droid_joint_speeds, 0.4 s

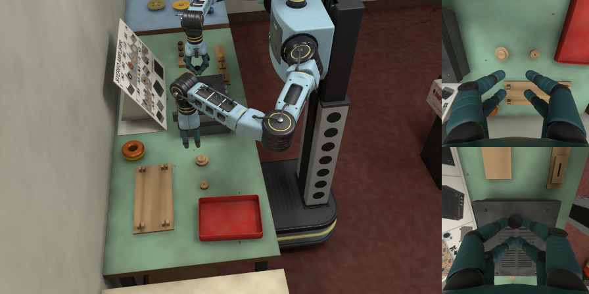R joints 74 42 -78 118 80 -96 -106, 399 -113 965, 0 1 -100, -100 0 0, 18, tips 18 -17 131, 19 17 131, -19 6 130, -19 -6 130. L joints 69 66 -65 110 84 -99 -48, 445 297 991, -1 0 -100, 0 100 0, 31, tips 19 24 131, 19 -24 131, -19 -23 131, -19 23 131. Torso joints 720. Base. Camera 414 1321 2030, -4 -68 -73, -99 10 -4

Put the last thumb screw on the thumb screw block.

[-0.07, 0.63, 0.13, -0.25, 0.08, 0.11, -0.88, 0.97, 0.000, 0.000, 0.000, 0.000, 0.000, 0.000, 0.000, 0.000, 0.000, 0.000, 0.000, 0.000, 0.00, 0.00, 0.00, 0.00, 0.00, 0.00, 0.00, 0.72, 0.000, 0.000, 0.000, 0.000, 0.000, 0.000, 0.000, 0.000, 0.000, 0.000, 0.000, 0.000, 0.000, 0.000, 0.000, 0.000]
